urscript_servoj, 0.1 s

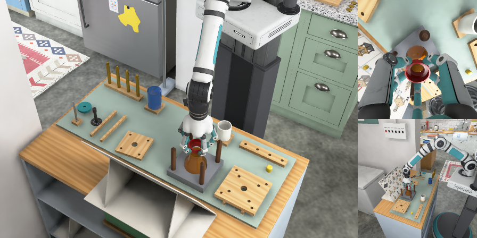R joints -31 50 86 0 44 -72, 576 318 148, -1 0 -100, -24 97 0, 50, tips 0 -33 146, 31 -10 146, 20 27 146, -19 27 146, -31 -10 147. Torso joints 878. Base. Camera 1360 1018 1333, -50 -50 -71, -72 69 2
servoj([-0.5492, 0.8687, 1.5008, 0.0033, 0.7748, -1.2624])
rq_move(175)
set_thumb([0.000, -0.033, 0.146])
set_index([0.031, -0.010, 0.146])
set_middle([0.020, 0.027, 0.146])
set_ring([-0.019, 0.027, 0.146])
set_little([-0.031, -0.010, 0.147])
set_torso([0.878])
set_base([0.000, 0.000, 0.0000])

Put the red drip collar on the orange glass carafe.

servoj([-0.5498, 0.8783, 1.4925, 0.0034, 0.7735, -1.2617])
rq_move(198)
set_thumb([0.000, -0.025, 0.143])
set_index([0.020, -0.006, 0.142])
set_middle([0.012, 0.016, 0.141])
set_ring([-0.012, 0.017, 0.142])
set_little([-0.018, -0.006, 0.141])
